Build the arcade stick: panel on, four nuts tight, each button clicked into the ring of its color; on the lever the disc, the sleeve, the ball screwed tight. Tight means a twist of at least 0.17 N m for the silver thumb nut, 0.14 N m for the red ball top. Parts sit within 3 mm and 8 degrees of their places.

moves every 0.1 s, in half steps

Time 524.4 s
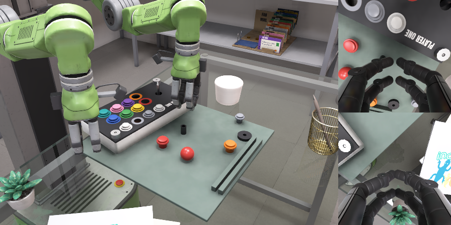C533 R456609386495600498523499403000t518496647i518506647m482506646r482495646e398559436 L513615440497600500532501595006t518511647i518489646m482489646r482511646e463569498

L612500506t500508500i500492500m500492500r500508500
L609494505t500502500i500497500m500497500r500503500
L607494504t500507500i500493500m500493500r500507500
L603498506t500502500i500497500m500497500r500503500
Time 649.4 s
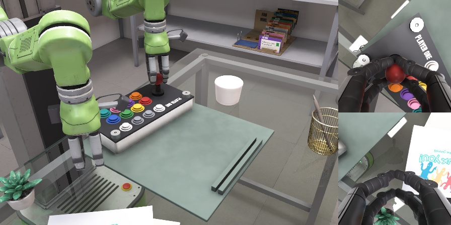C533 R459608374498600498523498403000t518495647i518506647m482506646r482496646e406565429 L489611468502600501510501401002t520509646i518490646m482489647r482515646e444567527

L499496498500614500500e502500499
L499496498500614500500e502500499
L497498499498614501500e500500500
L497498499498614501500e498498501
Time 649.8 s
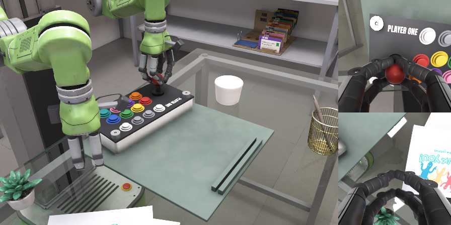C533 R459608374498600498523498403000t518495647i518506647m482506646r482496646e406565429 L489611468502600500430501428002t520509646i518491646m482489647r482515646e444567527

L497498499500614500500e498498501
L497498499500588500500t499494496i500512494m500515492r500487494
L498498501498542501500t499501499i500502498m500505497r500495498
Lt499510501i500491500m500493499r500504500
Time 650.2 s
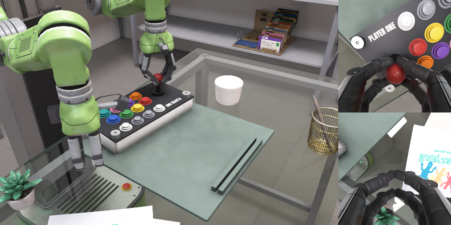C533 R459608374498600498523498403000t518495647i518506647m482506646r482496646e406565429 L489611468501600499404501472004t520510645i518490645m482488646r482516646e444566527

Lt499512501i500488501m500489500r500507500
L496498502499500498500t499513501i500487501m500489500r500507500
L498498501t499507501i500491501r500505501
Lt499502500i500497500m500497500r500502500
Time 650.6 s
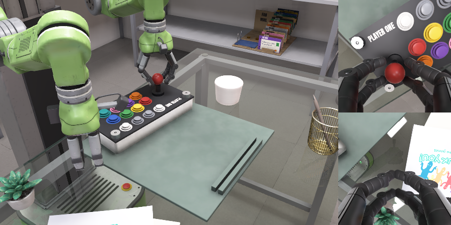C533 R459608374498600498523498403000t518495647i518506647m482506646r482496646e406565429 L489611468502600498404501472030t519523647i518477646m482477646r482523647e443566528

Lt499499500m500500501
L499500503500474500500i500501500m500501500r500499500
L498498501500428500500t500499500
L498498501500396500500
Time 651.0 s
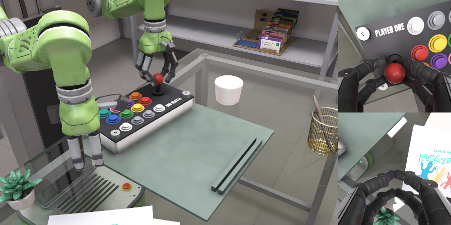C533 R459608374498600498523498403000t518495647i518506647m482506646r482496646e406565429 L489610468502600499420501440029t518522646i518477646m482478646r482522646e444567527

L498498501500386500500
L498498501500386500500e503512496
L498498501500386500500e502502499
L499500503500386500500e500498500
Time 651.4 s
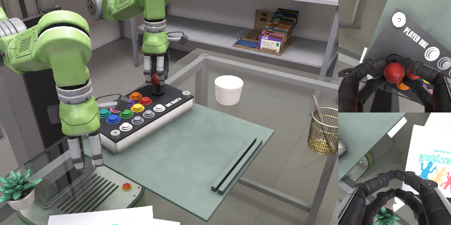C533 R459608374498600498523498403000t518495647i518506647m482506646r482496646e406565429 L489610468502600501495501400028t518522646i518478646m482478646r482522647e444570527

L499500503500386500500e500498500
L499498503500386500500e502500499
L500498500500386500500e502500499
L500500500500386500500e502500499
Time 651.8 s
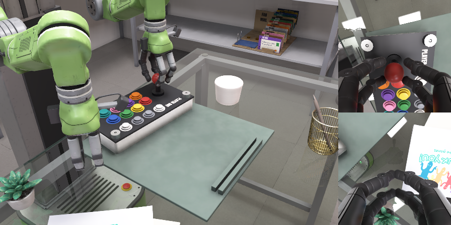C533 R459608374498600498523498403000t518495647i518506647m482506646r482496646e406565429 L490610468501600502573501432028t518522646i518478646m482478646r482522647e444570526

L498500501500386500500e500500500
L498500501500386500500e500500500
L498498501500386500500e500500500
L498498501500386500500e500500500
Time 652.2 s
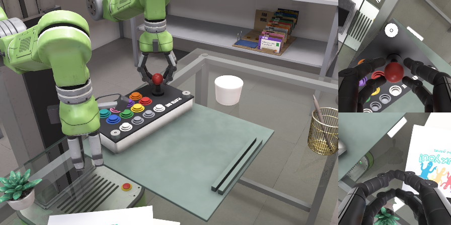C533 R459608374498600498523498403000t518495647i518506647m482506646r482496646e406565429 L490610468499600502599501512028t518522646i518478646m482478646r482522647e445570526

L498498501500386500500e500500500
L498500501500386500500e500500500
L498500501500386500500e500500500
L499500503500386500500e500500500
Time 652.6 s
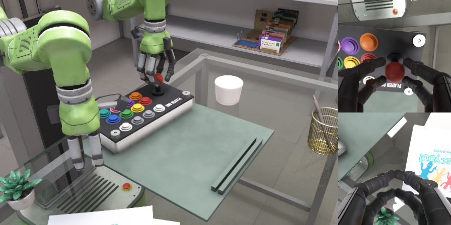C533 R459608374498600498523498403000t518495647i518506647m482506646r482496646e406565429 L490610469498600501555501583028t518522646i518478646m482478646r482522647e445570526

L501498502500386500500e500500500
L501498502500386500500e500500500
L499500503500386500500e498500501
L499500503500386500500e498502501
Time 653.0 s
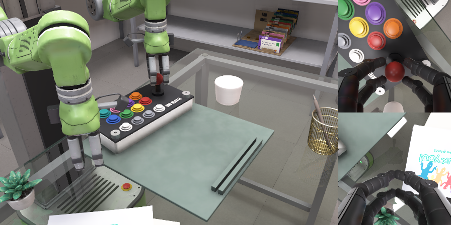C533 R459608374498600498523498403000t518495647i518506647m482506646r482496646e406565429 L490610469498600499472500596028t518522646i518478646m482478646r482522647e445570526

L498500501500386500500e498502501
L498498501499386498500e498502501
L498498501499386498500
L498500501500412500500t500495500i500505500m500505500r500495500
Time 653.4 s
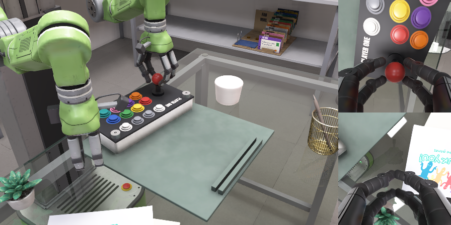C533 R459608374498600498523498403000t518495647i518506647m482506646r482496646e406565429 L489610469500600498409501543028t518522646i518478646m482478646r482522647e445571526

L498500501500458500500
L498500501t500495500r500495500
Lt500495500i500505500m500505500r500495500
Lt500495500i500505500m500505500r500495500
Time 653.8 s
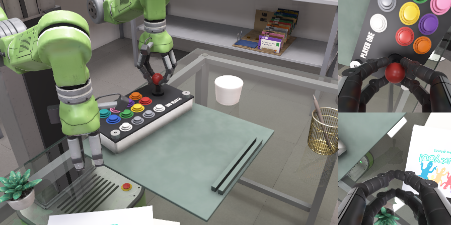C533 R459608374498600498523498403000t518495647i518506647m482506646r482496646e406565429 L489611469500600498406501533016t518516647i518484646m482484647r482516647e445572526

Lt501500500r500499500
Lt500501500i500505500m500500499r500501500
Lt500497499i500503499m500504499r500496499
Lt500491497i500509496m500510496r500488496
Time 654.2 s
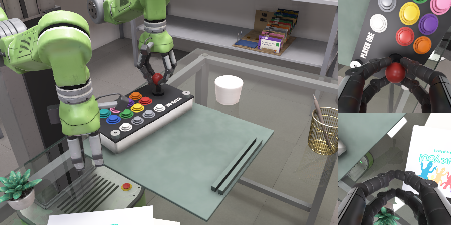C533 R459608374498600498523498403000t518495647i518506647m482506646r482496646e406565429 L489611469500600498406501533012t519515647i518487647m482486646r482516647e445572526

Lt500487495i500514493m500516494r500482493
Lt500488495i500516493m500517493r500482492
L498496501498506501500i500514494
L498496501498520501500i500514494
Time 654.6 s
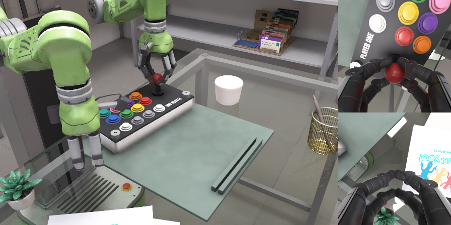C533 R459608374498600498523498403000t518495647i518506647m482506646r482496646e406565429 L489611469500600498407501537007t519511646i518488646m482487646r482513646e445572526

L499496503500548500500
Re500502500 L499496503500582500500e497476504
L501498502500602500500
L501498502499610498500
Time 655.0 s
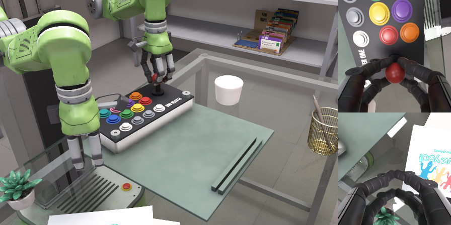C533 R459608374498600498523498403000t518495647i518506647m482506646r482496646e406565429 L489611469499600499447500585007t519511646i518488646m482488646r482513646e444569527

L499498503499612498500
L501498502500612500500e500496500
L501498502500610500500e503504496
L501496502500610500500
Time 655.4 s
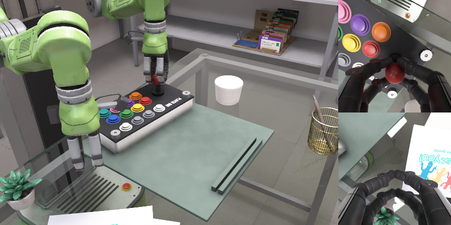C533 R459608374498600498523498403000t518495647i518506647m482506646r482496646e406565428 L490611469498600500528501596007t519511645i518488646m482488646r482513646e444568527

L501496502500610500500e501494497
L501496502500612500500e501500497
L501496502500612500500e501500497
L500496500500610500500e502500499
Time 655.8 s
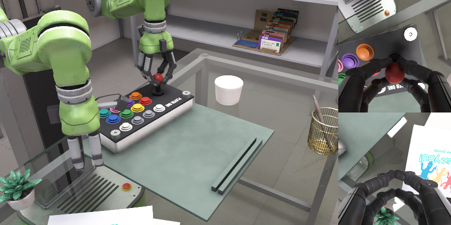C533 R459608374498600498523498403000t518495647i518506647m482506646r482496646e406565428 L490611468498600501591501542007t519511645i518488646m482488646r482513646e444567527

L500496500499610498500e502500499
L500496500499612498500e500496500
L502496499500610500500e502496499
L500498500500610500500e501500497
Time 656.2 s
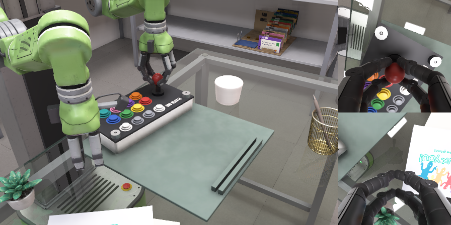C533 R459608374498600498523498403000t518495647i518506647m482506646r482496646e406565428 L490611468499600502592501460007t519511645i518488646m482488646r482513646e444567527

R498500501 L501498502499610498500e500502500
L501498502499612498500e500502500
L501498502500612500500e500498500
L501498502500610500500e502498499
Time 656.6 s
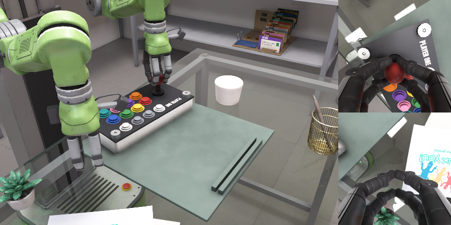C533 R459608374498600498523498403000t518495647i518506647m482506646r482496646e406566428 L489611468501600502531501405007t519511645i518488646m482488646r482513646e444567527

L500498500499610498500e502502499
L500498500499610498500e500500500
L500498500500610500500e502498499
L499498498500610500500e502500499
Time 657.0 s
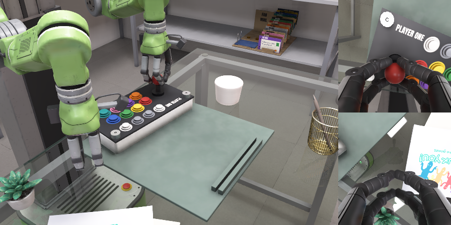C533 R459608374498600498523498403000t518495647i518506647m482506646r482496646e406566428 L489611468502600500450501413006t519511645i518488646m482488646r482513646e444567527

L499498498498612501500e500500500
L500496500498612501500
L500496500500586500500t499493497i500512495m500512495r500487495e500490500
L500498500500540500500t499500499i500503498m500503498r500495498
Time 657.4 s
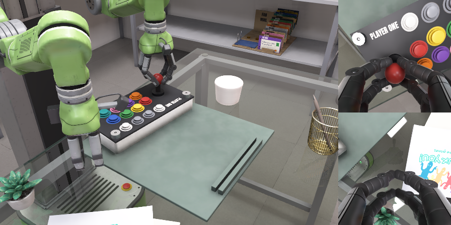C533 R459608374498600498523498403000t518495647i518506647m482506646r482496646e406566428 L489611468501600499406501466007t519511645i518488646m482488646r482513646e444565528

Lt499508501i500493500m500493500r500505500
Lt499510501i500490501m500490501r500509501
Lt499510501i500489501m500490501r500509500
Li500493501r500508500
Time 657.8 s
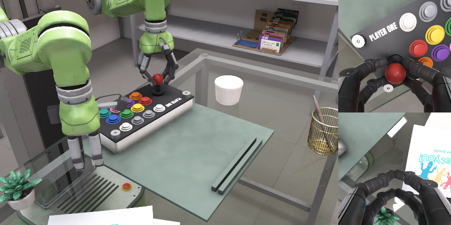C533 R459608374498600498523498403000t518495647i518506647m482506646r482496646e406566428 L489611468501600499405501467027t518522646i518479646m482479646r482521646e444565527

L496498502t500502500i500498500m500498500r500503500
Lr500500501
L496500502500474500500t500499500r500498500
L498500501500428500500
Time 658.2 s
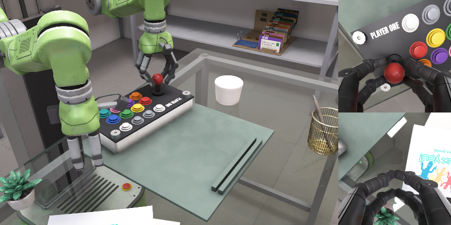C533 R459608374498600498523498403000t518495647i518506647m482506646r482496646e406566429 L489611468501600499412501453029t518522646i518478646m482478646r482523647e444566527

L499500503500396500500
L499500503500386500500
L498500501500386500500
L498500501500386500500e502506499
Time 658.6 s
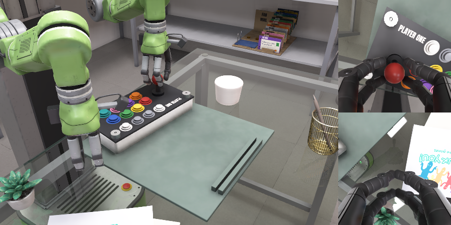C533 R459608374498600498523498403000t518495647i518506647m482506646r482496646e406566429 L489611468502600500478500402028t518522646i518478646m482478646r482522646e444571527

L499498503500386500500e500496500
L499498503500384500500e500496500
L498500501502384499500e502498499
L498500501502386499500e502498499
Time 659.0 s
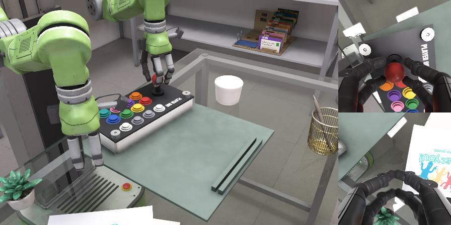C533 R459608374498600498523498403000t518495647i518506647m482506646r482496646e406565429 L490611468501600502561501421028t518522646i518478646m482478646r482522646e444570527

L501498502500386500500e502500499
L501498502500386500500e500500500
L498500501500386500500e500500500
L498500501500384500500e500500500
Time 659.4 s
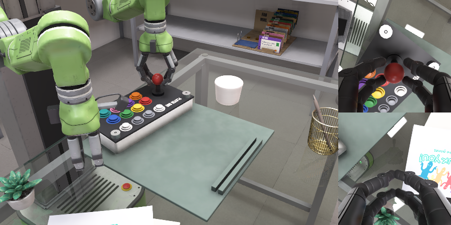C533 R459608374498600498523498403000t518495647i518506647m482506646r482496646e406565429 L490611468499600502600501496028t518522646i518478646m482478646r482522646e444570527

L498498501500384500500e500500500
L498498501500386500500e500502500
L498500501500386500500e500502500
L498500501500386500500e500502500
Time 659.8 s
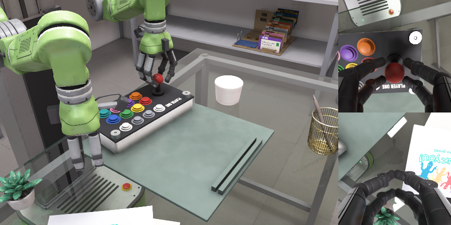C533 R459608374498600498523498403000t518495647i518506647m482506646r482496646e406565429 L490611469498600501567501574028t518522646i518478646m482478646r482522646e444570526

L498500501500386500500e500500500
L500500500500386500500e500500500
L499500503500384500500e500500500
L499498503500384500500e499502503
